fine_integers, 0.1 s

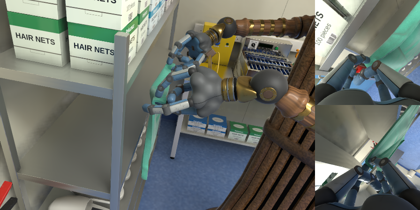R 288 -444 1213, 91 -2 -41, 2 100 0, 0, tips 0 34 122, 12 -1 179, 0 54 179, -5 0 173. L 467 -266 1217, 50 -77 -39, -84 -54 1, 18, tips 0 -34 122, 2 0 172, 0 -72 179, -14 0 181. Camera 857 203 1571, -54 -65 -54, -81 57 12
28845,-44426,121292,229,19907,-151,44,0,3436,12162,1241,-70,17865,3,5440,17900,-491,19,17350,46748,-26604,121689,19795,-10726,13076,1820,0,-3439,12205,169,10,17165,-1,-7219,17927,-1432,-9,18118

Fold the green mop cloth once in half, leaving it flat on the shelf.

28881,-44438,119407,226,19909,-154,104,0,3428,12170,-309,-37,16924,3,5470,17907,60,-39,17078,46784,-26624,119818,19793,-10723,13077,1821,0,-3477,12251,-272,1,16842,-1,-7221,17921,-938,-6,17888
